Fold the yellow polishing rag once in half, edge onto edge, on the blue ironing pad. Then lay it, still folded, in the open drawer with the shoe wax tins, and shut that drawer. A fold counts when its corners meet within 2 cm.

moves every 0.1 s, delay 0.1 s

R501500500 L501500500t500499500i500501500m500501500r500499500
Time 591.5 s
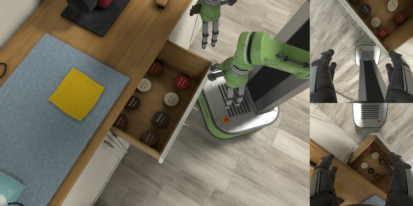C573 R545698384499600500526501403126t518426647i518574647m482574647r482426647e608662419 L560698326500600499473501596126t518574647i518426647m482426647r482574647e633660325

L501501500500502502500t500495500i500505500m500505500r500495500
L501504499500505504500i500505500m500505500r500495500
L501506498500508507500t500495500i500505500m500505500r500495500
L501509496500511510500t500497500i500504500m500504500r500496500
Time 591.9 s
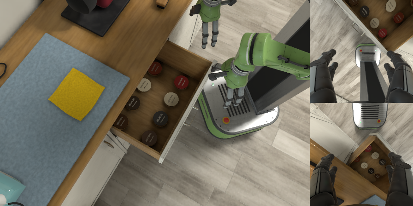C573 R545698384499600500526501403126t518426647i518574647m482574647r482426647e608662419 L560699325496600499478500598122t518569647i518431647m482431647r482569647e635662325

L501510496500513511500t500497500i500505500m500505500r500495500
L501510497500513511500t500497500i500504500m500504500r500496500
L500511497500513511500t500497500i500504500m500504500r500496500
L499511496500513511500t500497500i500504500m500504500r500496500
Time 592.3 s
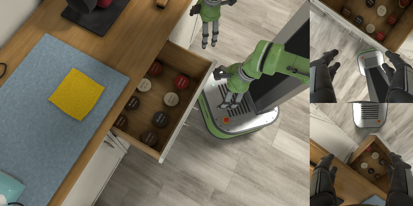C573 R545698384499600500526501403126t518426647i518574647m482574647r482426647e608662419 L560704324479598502498498600112t518565647i518437647m482437647r482563647e642670325

L500511496500513512500t500497500i500504500m500504500r500496500
L501511497500513512500t500497500i500504500m500504500r500496500
L500509497500511510500t500497500i500504500m500504500r500496500
L500507497500509508500t500497500i500504500m500504500r500496500
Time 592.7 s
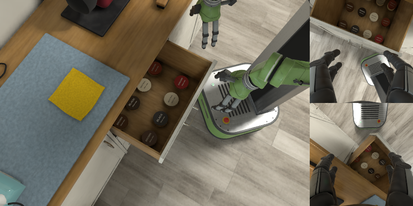C573 R545698384499600500526501403126t518426647i518574647m482574647r482426647e608662419 L559709322464593508518499598104t518561647i518441647m482441647r482559647e652676327

L500504498500506505500t500497500i500504500m500504500r500496500
L500502500500502502500t500497500i500504500m500504500r500496500
Lt500496500i500504500m500504500r500496500e500509500
L501499500t500496500i500504500m500504500r500496500e498507499
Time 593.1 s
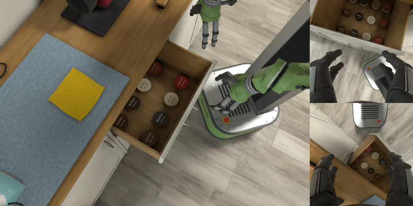C573 R545698384499600500526501403126t518426647i518574647m482574647r482426647e608662419 L558710322459591511525500597095t518557647i518446647m482446647r482554647e655677329

Lt500496500i500504500m500504500r500496500e499505500
Lt500497500i500505500m500505500r500495500
Lt500497500i500505500m500505500r500495500
R500499501 Lt500496500i500505500m500505500r500495500
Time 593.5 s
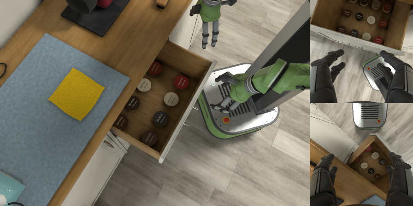C573 R545698384499600500526501403126t518426647i518574647m482574647r482426647e608662419 L559710322459591510524500597085t518552647i518451647m482451647r482549647e655679329

R498500502501500501500 Lt500496500i500505500m500505500r500495500
R496501505502500502500 Lt500496500i500505500m500505500r500495500
R492501508504501504500 Lt500496500i500505500m500505500r500495500
R488502511506501506500 Lt500496500i500505500m500505500r500495500
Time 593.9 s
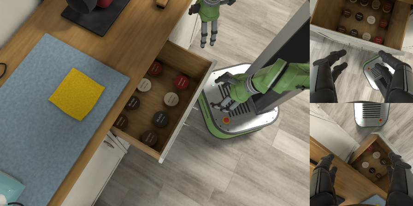C573 R543698386497600503526503403126t518426647i518574647m482574647r482426647e608663419 L559710322459591510524500597075t518548647i518457647m482457647r482543647e655679329

R485502513508501507500e499501499 Lt500496500i500505500m500505500r500495500
R481501516509501509500e499499499 Lt500496500i500505500m500505500r500495500
R477499518510501511500e498502499 Lt500495500i500505500m500505500r500495500
R473498520512501513500e498504498 Lt500495500i500505500m500505500r500495500
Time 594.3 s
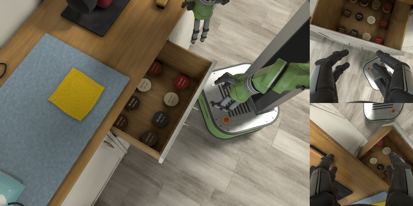C573 R535699392485598515523518404126t518426647i518574647m482574647r482426647e607663419 L558710322459591510524500597064t518543647i518462647m482462647r482538647e655678329

R470495521513501515500e497506498 Lt500495500i500505500m500505500r500495500e500500500
R466491521513500517500e497507498 Lt500495500i500505500m500505500r500495500e500498500
R463486520514500519500e497506498 Lt500495500i500505500m500505500r500495500e500498500
R461481518514499521500 Lt500495500i500505500m500505500r500495500
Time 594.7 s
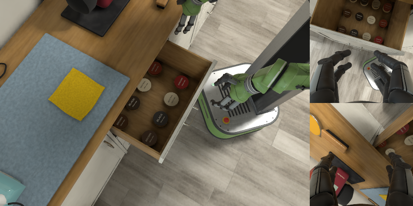C573 R520696402465588533516540410126t518426647i518574647m482574647r482426647e605666418 L558710322459591510524500597052t518536647i518468647m482468647r482532647e655678329

R459477515514498523500e497506498 Lt500495500i500505500m500505500r500495500
R457472510514497525500e500501499 Lt500495500i500505500m500505500r500495500e500503500
R457466504513494526500 Lt500494500i500505500m500505500r500495500
R458461497513492527500 Lt500494500i500505500m500505500r500495500
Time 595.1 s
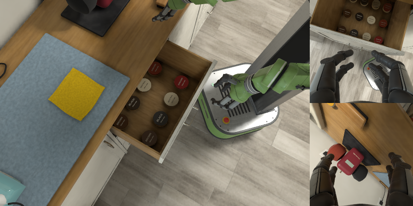C573 R501684409438562548501561421126t518426647i518574647m482574647r482426647e603667416 L558710322459591510524500597040t518530647i518474647m482474647r482526647e655678329

R460457490512490528500 Lt500494500i500505500m500505500r500495500
R463456481511488528500 Lt500494500i500505500m500505500r500495500
R467453473511485528500e496506497 Lt500494500i500505500m500505500r500495500
R472451465512482528500 Lt500494500i500505500m500505500r500495500
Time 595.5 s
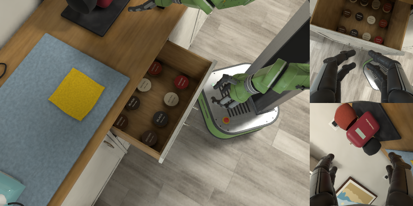C573 R482664403413524544485572432126t518426647i518574647m482574647r482426647e600671414 L558710322459591510524500597027t518522647i518479647m482479647r482521647e655679329

R478450456514480527500 Lt500494500i500505500m500505500r500495500
R484449449516479526500 Lt500494500i500506500m500506500r500494500
R490450443519478524500 Lt500494500i500506500m500506500r500494500
R496454438524478523500e491501494 Lt500494500i500506500m500506500r500494500
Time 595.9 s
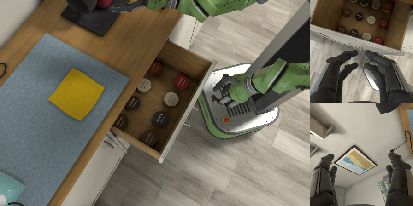C573 R472640382403481518474578443126t518426647i518574647m482574647r482426647e596674411 L558710322459591510524500597013t518515647i518486647m482486647r482514647e655678329

R502459434529479522500 Lt500494500i500506500m500506500r500494500
R506467432533480520500 Lt500494500i500506500m500506500r500494500
R508477433536483518500 Lt500494500i500506500m500506500r500494500
R508489436539486516500 Lt500496498i500506497m500506497r500494497
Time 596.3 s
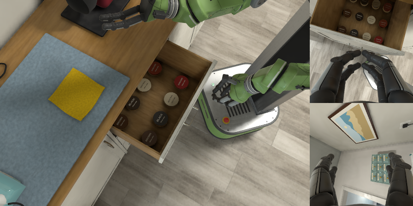C573 R473623351414455475462588472126t518426647i518574647m482574647r482426647e590674407 L558710322459591510524500597000t518507647i518492647m482492647r482508647e655678329

R505502440541488514500 Lt500487493i500519490m500519490r500481490
R502514448541490511500e482496491 Lt500478487i500531480m500531480r500469480
R498524458541493509500 Lt500473483i500538473m500538473r500462473
R493532469541496506500
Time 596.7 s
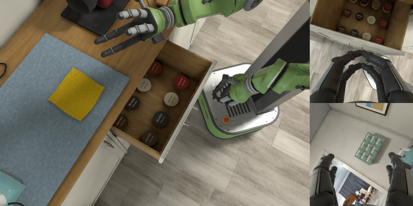C573 R474627324429467438446582518126t518426647i518574647m482574647r482426647e583672403 L558710322459591510524500597000t518505646i518495646m482495646r482505646e655678329

R489534479539498504500
R486537490537501502500
R484536500535503500500
R483533509533504499500
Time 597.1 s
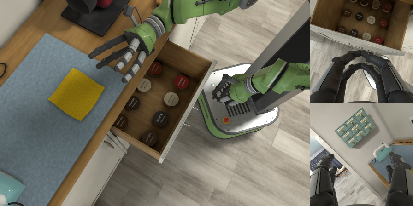C573 R469644316430503429442557559126t518426647i518574647m482574647r482426647e577666400 L558710322459591510524500597000t518504646i518495646m482495646r482505646e655678329

R482529516530505498500
R483524520527506498500
R485520522524507498500
R488516523520507498500
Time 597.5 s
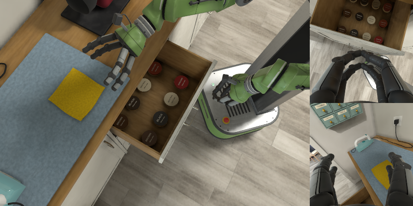C573 R460658324425533443449526582126t518426647i518574647m482574647r482426647e572660398 L558710322459591510524500597000t518504646i518495646m482495646r482505646e655678329

R490511522517507498500
R492508520515506498500
R494506517512505499500
R496504514509504499500
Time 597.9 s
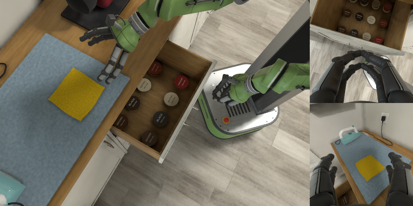C573 R456664333422548460457506590126t518426647i518574647m482574647r482426647e570656397 L558710322459591510524500597000t518504646i518495646m482495646r482505646e655678329

R498502510506503499500
hold
R501499502
hold
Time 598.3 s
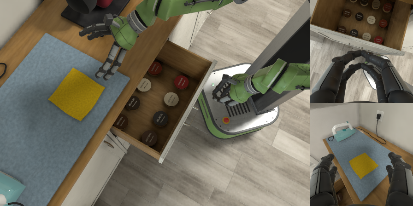C573 R454665337421551466461500592126t518426647i518574647m482574647r482426647e569655396 L558710322459591510524500597000t518504646i518495646m482495646r482505646e655678329

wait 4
R502498501
hold
hold
L501500501
R501502500 L501502501
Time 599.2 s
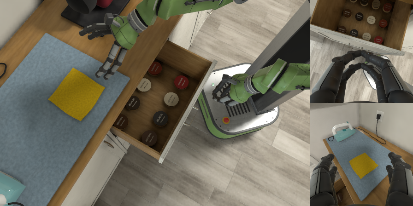C573 R455665337421551466461500592126t518426647i518574647m482574647r482426647e569655396 L558710322459591510524500597000t518504646i518495646m482495646r482505646e655678329

R501507500e499507499 L501507500e500508500
R501514501e499514499 L501514500e499516500
R501519501e499519500 L501520501e500520500
R501523501e500521500 L500524501e501521500
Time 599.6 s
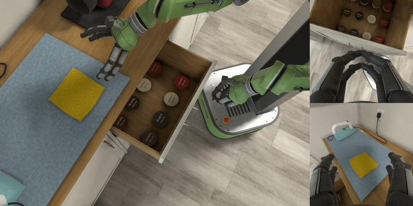C573 R455668337421551466461500592126t518426647i518574647m482574647r482426647e569659396 L559714322459591510524500597000t518504646i518495646m482495646r482505646e655682329

R501523501e500522500 L501523501e501521500
R501522501e499522499 L501522500e501521500
R501520500e499521499 L501520500e500521500
R501519500e499520499 L501520501e500521500
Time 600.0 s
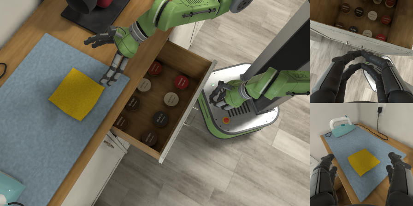C573 R455679337421551466461500592126t518426647i518574647m482574647r482426647e569668396 L558724322459591510524500597000t518504646i518495646m482495646r482505646e656691329

R501519501e499520499 L501519501e500521500
R501519501e499520499 L501520500e499521500
R501520501e499520499 L500521500e500521500
R501519501e499520499 L500520501e500521500
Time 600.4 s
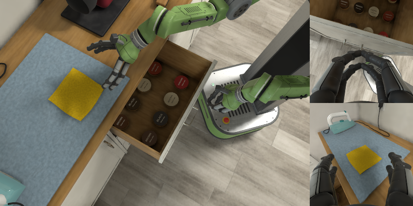C573 R455688337421551466461500592126t518426647i518574647m482574647r482426647e569677396 L559733322459591510524500597000t518504646i518495646m482495646r482505646e656700329

R501520501e499520499 L501519501e500521500
R501520500e499520499 L501519500e500521500
R501519500e499520499 L501520500e500521500
R501517501e499519499 L501518501e499520500
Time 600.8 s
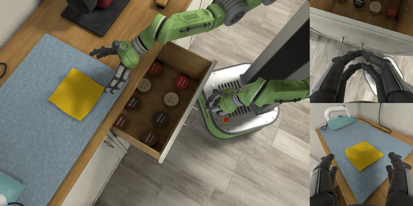C573 R455697337421551466461500592126t518426647i518574647m482574647r482426647e569687396 L558743322459591510524500597000t518504646i518495646m482495646r482505646e656710329

R501513501e498517499 L501513501e498519499
R501507501e498511499 L500507500e498513499
hold
hold
